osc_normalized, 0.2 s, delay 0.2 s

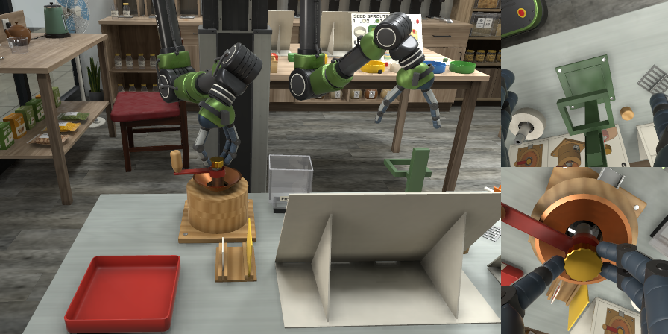R 458 -56 924, 0 0 -100, -53 85 0, 30, tips 0 -27 146, 12 20 147, -12 21 147. L 365 448 990, 0 0 -100, 36 93 0, 126, tips 0 75 145, 12 -74 147, -12 -74 147. Base. Camera 1419 -37 1356, -90 6 -43, 6 100 1

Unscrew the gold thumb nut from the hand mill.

[0.000, 0.000, -0.002, 0.002, -0.002, 0.312, 0.81, 0.000, 0.014, -0.007, 0.000, -0.013, -0.005, 0.000, -0.011, -0.005, 0.000, 0.000, 0.000, 0.000, 0.000, 0.000, -1.00, 0.000, 0.000, 0.000, 0.000, 0.000, 0.000, 0.000, 0.000, 0.000, 0.000, 0.000, 0.000]
